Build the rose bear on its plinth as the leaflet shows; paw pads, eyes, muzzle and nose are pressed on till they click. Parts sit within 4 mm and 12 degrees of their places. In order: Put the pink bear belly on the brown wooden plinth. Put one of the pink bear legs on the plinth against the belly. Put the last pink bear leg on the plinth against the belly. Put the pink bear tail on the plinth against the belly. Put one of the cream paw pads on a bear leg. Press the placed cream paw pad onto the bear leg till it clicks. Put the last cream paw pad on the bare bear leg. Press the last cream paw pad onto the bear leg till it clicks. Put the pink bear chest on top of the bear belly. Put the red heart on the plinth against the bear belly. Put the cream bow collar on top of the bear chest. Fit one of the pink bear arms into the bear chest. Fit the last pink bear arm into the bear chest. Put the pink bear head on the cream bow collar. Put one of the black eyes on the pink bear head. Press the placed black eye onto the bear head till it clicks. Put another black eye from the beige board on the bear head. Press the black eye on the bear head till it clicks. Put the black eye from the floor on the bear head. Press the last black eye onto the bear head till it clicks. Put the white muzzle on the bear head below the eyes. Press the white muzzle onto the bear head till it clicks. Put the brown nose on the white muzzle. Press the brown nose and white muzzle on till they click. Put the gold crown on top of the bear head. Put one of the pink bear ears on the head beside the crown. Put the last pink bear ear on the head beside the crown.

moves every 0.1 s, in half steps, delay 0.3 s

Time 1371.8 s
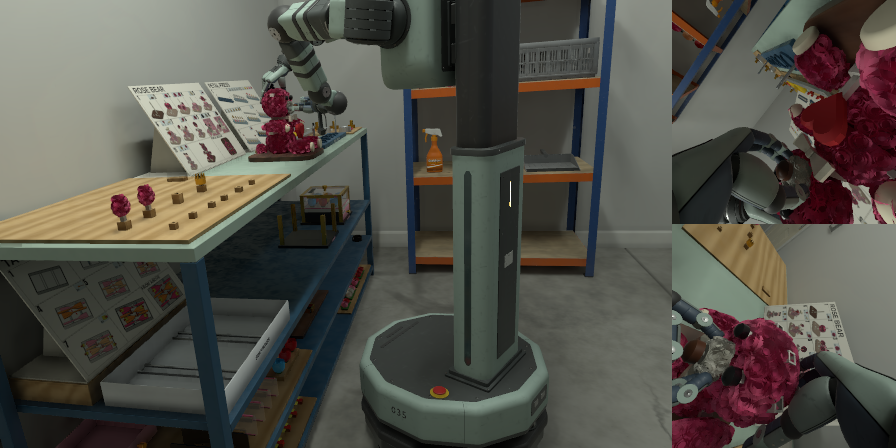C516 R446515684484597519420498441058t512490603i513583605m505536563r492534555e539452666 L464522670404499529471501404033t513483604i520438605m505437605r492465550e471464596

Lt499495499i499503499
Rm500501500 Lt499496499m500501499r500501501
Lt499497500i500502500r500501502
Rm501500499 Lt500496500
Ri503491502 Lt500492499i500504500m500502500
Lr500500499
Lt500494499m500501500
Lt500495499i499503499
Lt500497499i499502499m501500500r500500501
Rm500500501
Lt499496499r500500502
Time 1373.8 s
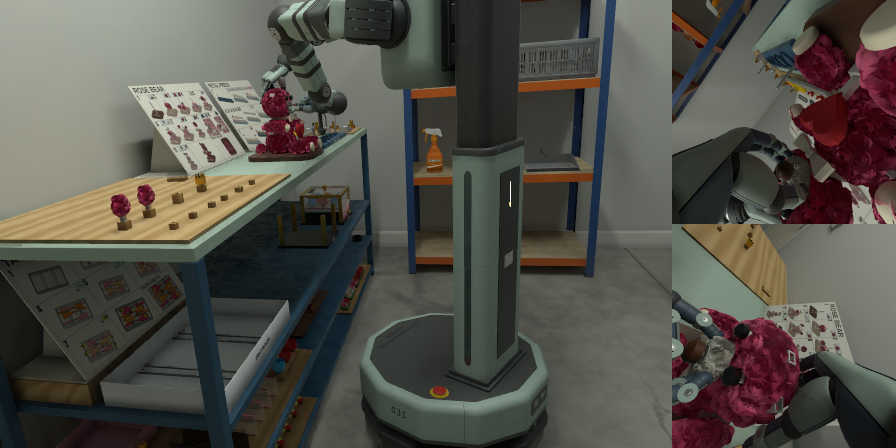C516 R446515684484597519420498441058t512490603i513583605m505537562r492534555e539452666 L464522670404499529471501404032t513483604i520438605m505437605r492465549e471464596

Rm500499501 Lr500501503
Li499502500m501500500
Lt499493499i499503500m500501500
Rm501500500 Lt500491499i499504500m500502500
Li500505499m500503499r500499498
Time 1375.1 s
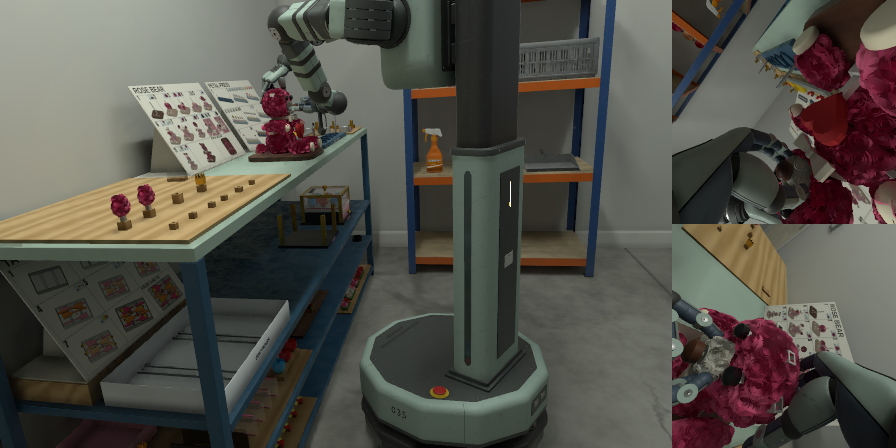C516 R446515684484597519420498441058t512490603i513583605m506536562r492534555e539452666 L464522670404499529471501404033t513483604i520438606m505437605r492465549e471464596

R502506500 L504498499
R502506500 L506498499r500500501
R500506502i501494501 L508498498
R500506502 L510498498
R500504500i500496501 L510498498
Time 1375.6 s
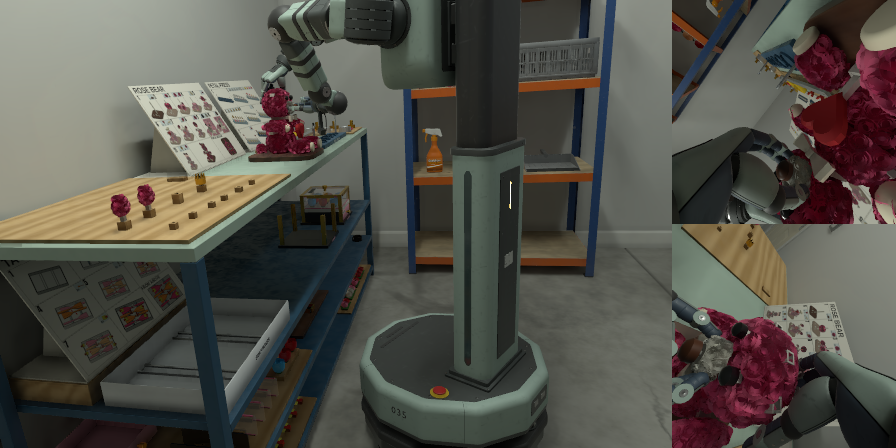C516 R445515684484597519420498440057t512490603i514581606m505536562r492534555e538453666 L464522670404499528472501404033t513483604i520438606m505437605r492465550e471464596

R500502500 L509498496t499496500
R500502500i499498500 L507500496t500498500r500501501
R500500498i499499500 L507500496t500503501i501497500m500501500r500501504
Ri499500500 Lr500501504
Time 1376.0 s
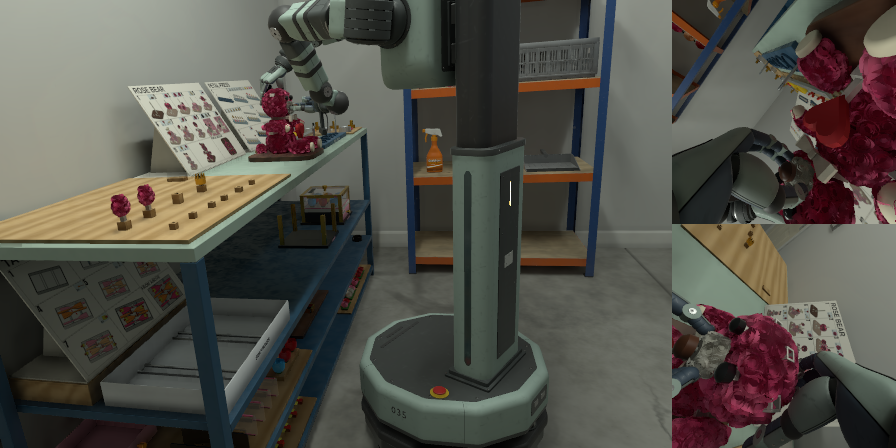C516 R444516685484597519420499440055t512490603i515577606m505536562r492534555e536456664 L465522670404499529471501404030t513481604i519440605m505437605r492465551e471464596

Ri499507499 Lr500500504
Ri499511498 Lr500500502
Ri499511497
hold
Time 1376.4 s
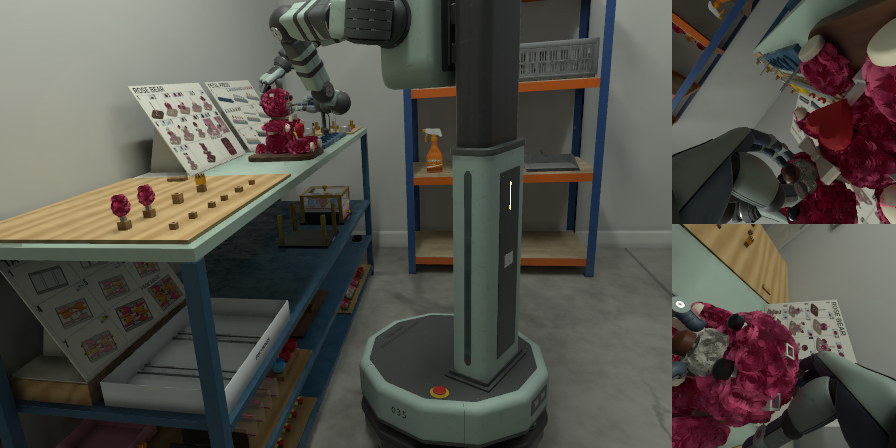C516 R443516685485597519420499440054t512490603i514576607m505536562r492534555e535458664 L466522670404499529471501404030t512481605i520439605m505438605r492466554e472464596

hold
hold
hold
hold
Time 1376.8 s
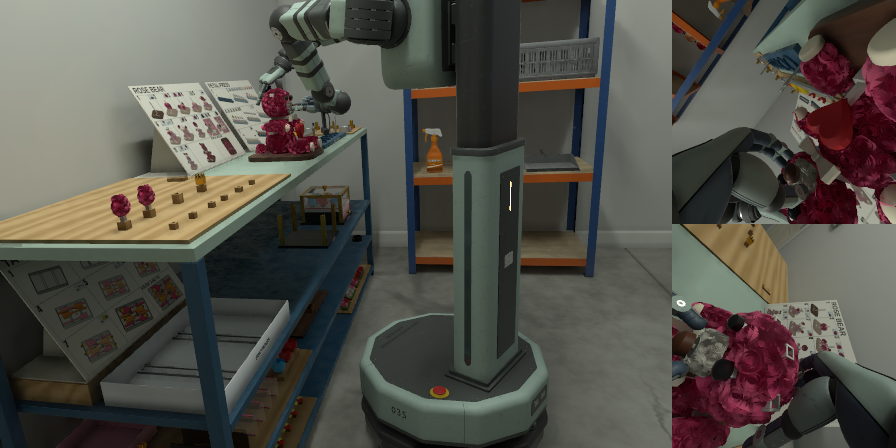C516 R443516685485597519420499440060t512490603i513588604m505536562r492534555e535458664 L467522670404499529471501404032t512483605i520438605m505438605r492466556e472464596

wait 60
L503498497
L507498496
L507496496
L505496497
L503498497
hold
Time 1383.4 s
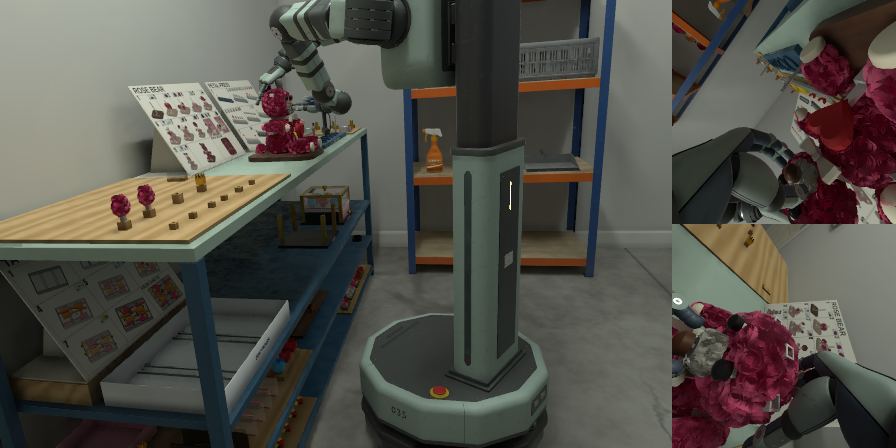C516 R443516685485597519420499440060t512490603i513589604m505536562r492534555e535458664 L467522670404499529471501404032t512483605i520438605m505438605r492466556e472464596

hold
hold
L502498498
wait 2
Lt500496500i500502500m500502500
Lt500494500i500505500m500505500
Lt500494500m500505500
Lt500494500i500505500m500505500
Lt500495500i500505500m500505500
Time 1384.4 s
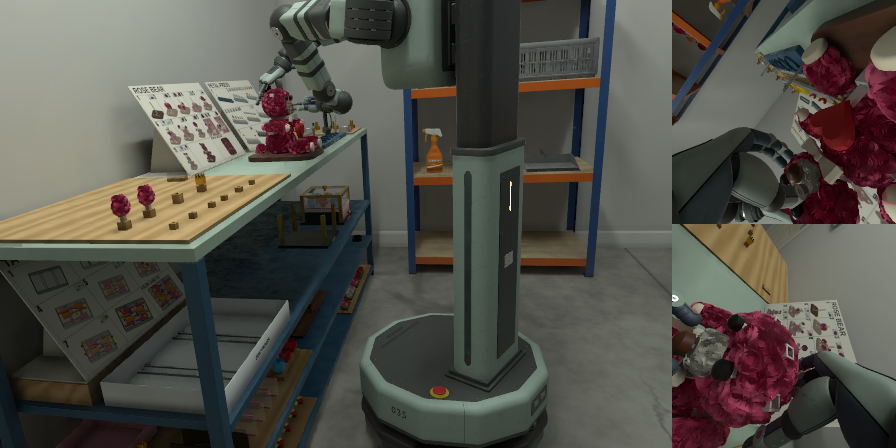C516 R443516685485597519420499440060t512490603i513589604m505536562r492534555e535458664 L468521669404499529471501404031t512482605i520438605m505439605r492466556e472464597

Lt500495500i500505500m500505500
Li500505500m500505500
Lt500497499i499501500m500501499
Lt501491497i499503499m500503498r500500499
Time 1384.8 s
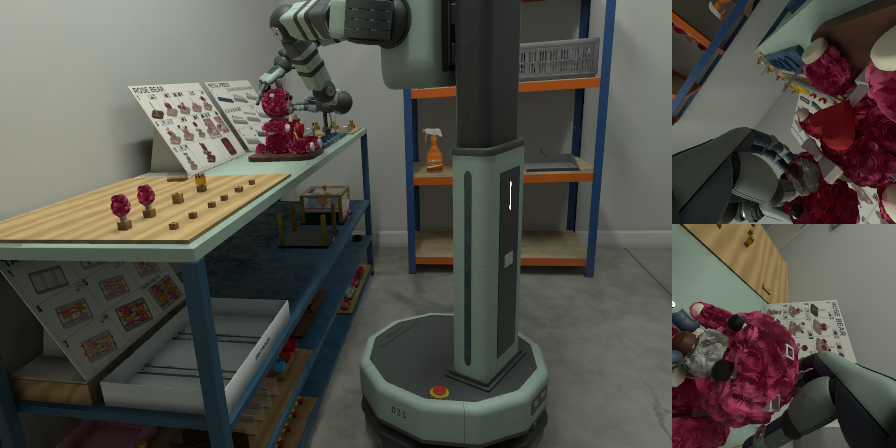C516 R443516685485597519420499440060t512490603i513589604m505536562r492534555e535458664 L468521669404499529471501404018t513475605i520444605m505445605r492466556e472464597

Lt501485495i499505498m500505497r500500497
Lt501484494i499507497m500507497
Lt501486495
Lm500508497r500500498
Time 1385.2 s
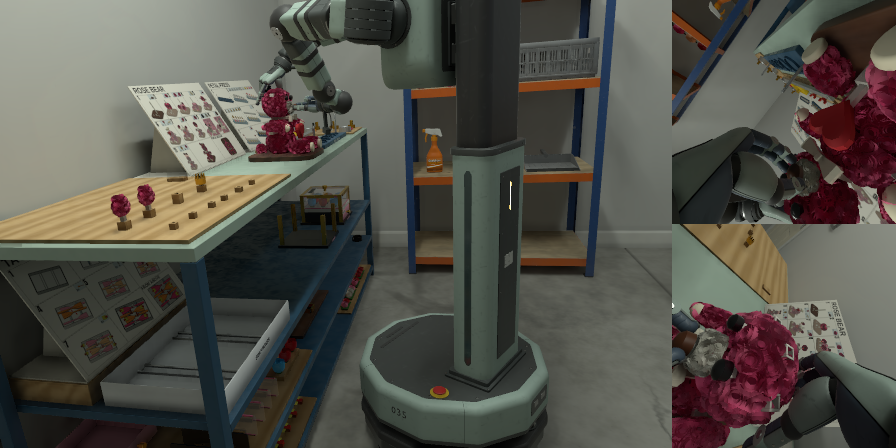C516 R443516685485597519420499440060t512490603i513589604m505536562r492534555e535458664 L468521669404499529471501404016t513474605i520446606m505446605r492466555e472464597

Li499507498r500500498
Lr500500498
hold
Lr500500498
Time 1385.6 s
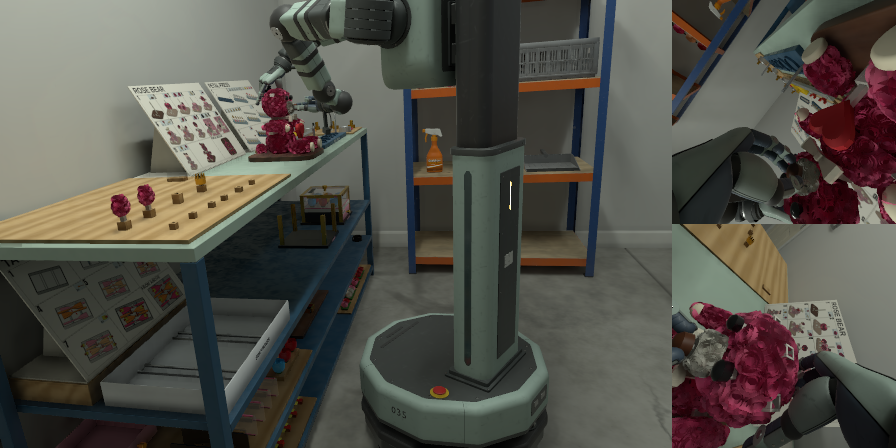C516 R443516685485597519420499440060t512490603i513589604m505536562r492534555e535458664 L468521669404499529471501404014t513472604i520446605m505446605r492466552e472464597

hold
hold
Lm499508497r500499498
hold
hold
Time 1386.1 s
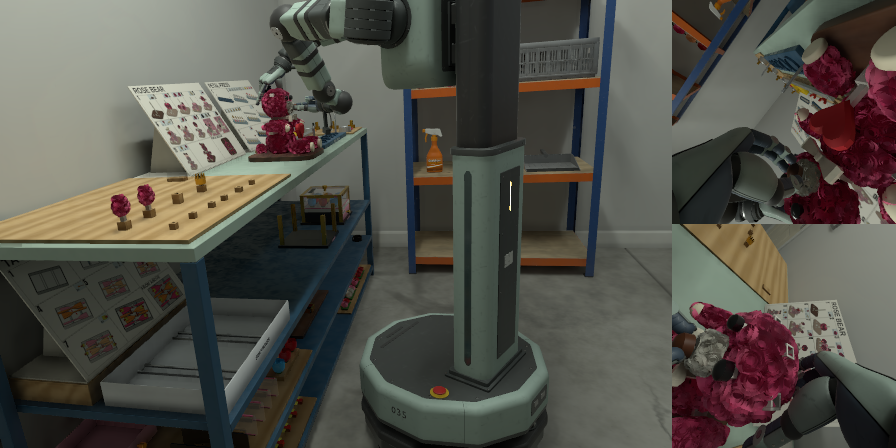C516 R443516685485597519420499440060t512490603i513589604m505536562r492534555e535458664 L468521669404499529471501404012t513472604i520448605m506447605r492466549e472464597

hold
Lr500499499
hold
hold
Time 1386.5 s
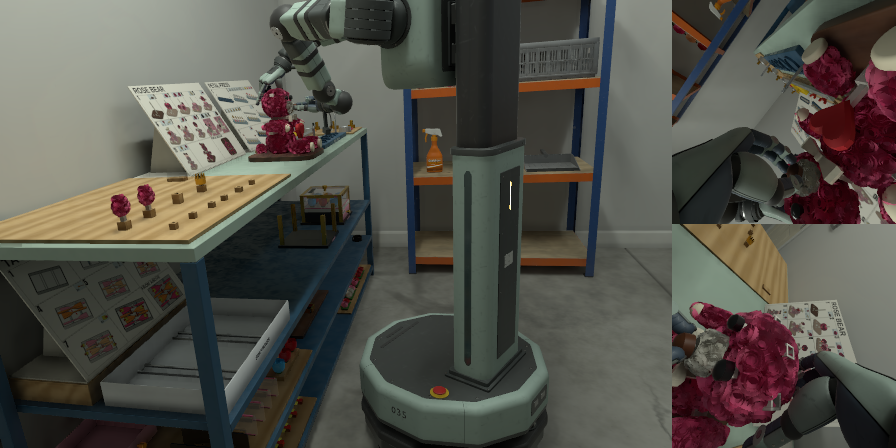C516 R443516685485597519420499440060t512490603i513589604m505536562r492534555e535458664 L468521669404499529471501404012t513472604i520448605m505447605r492465548e472464597

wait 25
L500498498t501485495i498507498m500509496
L499498496t502481493i498509497m500512494
L497498497t502480492i498510497
R503498497
hold
hold
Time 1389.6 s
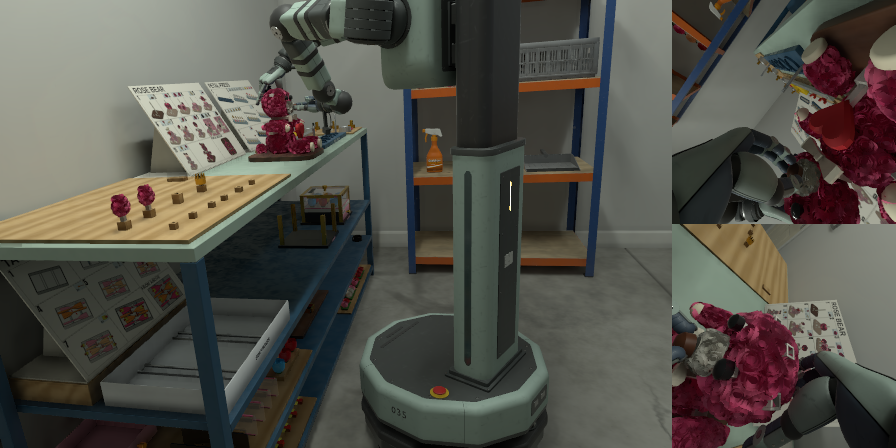C516 R443516685485597519420499440060t512490603i513589604m505536562r492534555e535458664 L468521669404499529471501404012t513471604i520448605m505447605r492464547e472464596

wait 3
R507498496
R511498494
R511498495
R511498495 L497500497
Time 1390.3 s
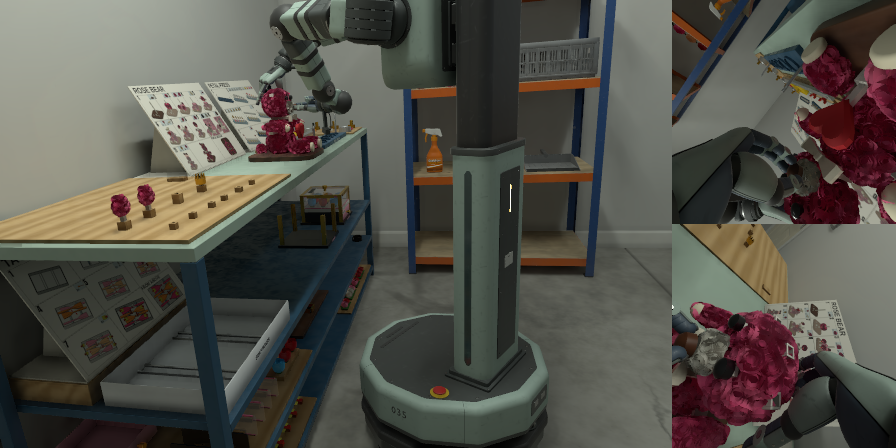C516 R443516685485597519420499440060t512490603i513589604m505536562r492534555e535458664 L467521669404499529471501404011t512471604i520448605m506447605r492464547e472463596

R509498496 L495500497
R509500494m501500500 L496498499
R509500494 L492498500
R511502494 L489498498
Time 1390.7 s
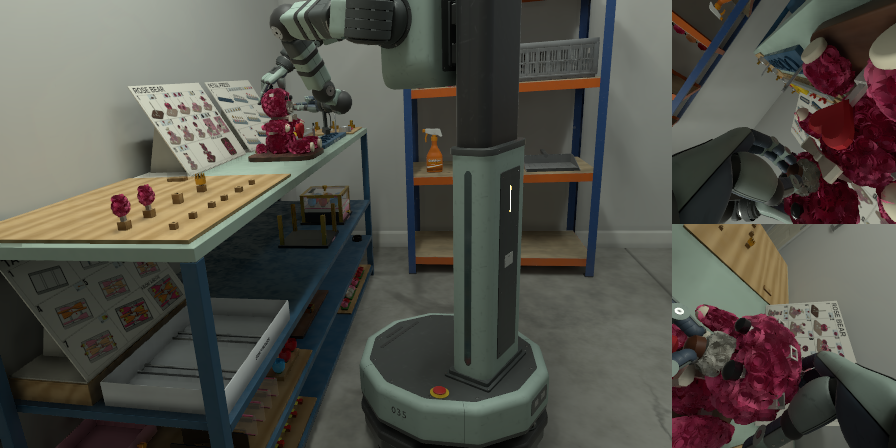C516 R445516685484597519420499440061t512490603i513589604m505536562r492534555e537455665 L467521669404499529471501404011t512471604i520448605m506447605r492464547e472463596

R511504494 L487498499
R510504492i501498501 L488496501
hold
R508506492i502496502 L487496499i499508497
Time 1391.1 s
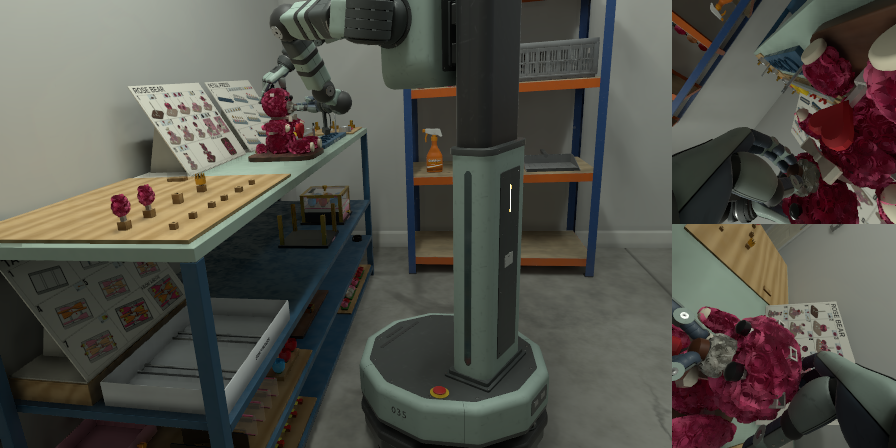C516 R446515684484597519420499440061t512490603i512590603m506537562r492534555e538453666 L467522669404500529471501404012t512472604i520448605m506447605r492464547e472463596

Ri502495502
Rm499499500
Ri503493502
R510506492i503493502 L485498499500500502500
